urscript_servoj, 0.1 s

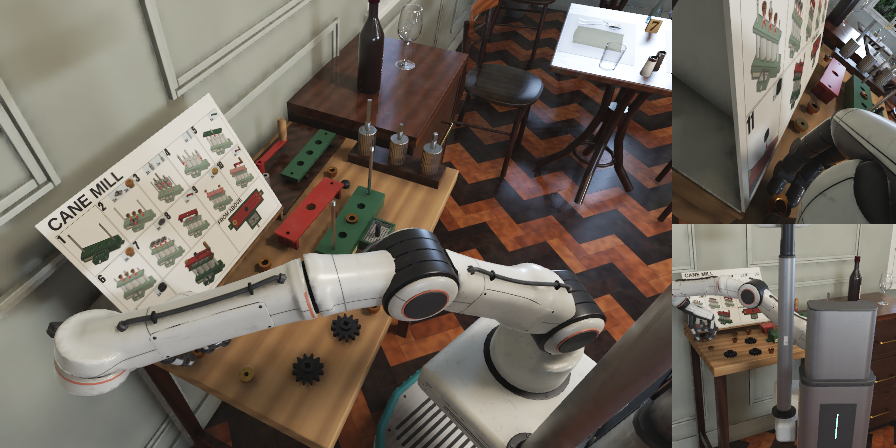R joints -64 50 50 -78 131 79, 447 526 25, 1 -2 -100, 45 -89 2, 17, tips 23 49 175, 34 87 177, 8 88 177, -14 58 85, -30 57 77. Torso joints 379. Camera -29 578 792, 53 -43 -73, -63 -78 0
servoj([-1.1252, 0.8732, 0.8712, -1.3560, 2.2799, 1.3871])
rq_move(223)
set_thumb([0.023, 0.049, 0.175])
set_index([0.034, 0.087, 0.177])
set_middle([0.008, 0.088, 0.177])
set_ring([-0.014, 0.058, 0.085])
set_little([-0.030, 0.057, 0.077])
set_torso([0.379])

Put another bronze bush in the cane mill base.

servoj([-1.1254, 0.8737, 0.8655, -1.3612, 2.2869, 1.3799])
rq_move(250)
set_thumb([0.024, 0.072, 0.167])
set_index([0.032, 0.075, 0.173])
set_middle([0.008, 0.075, 0.172])
set_ring([-0.014, 0.059, 0.081])
set_little([-0.030, 0.058, 0.075])
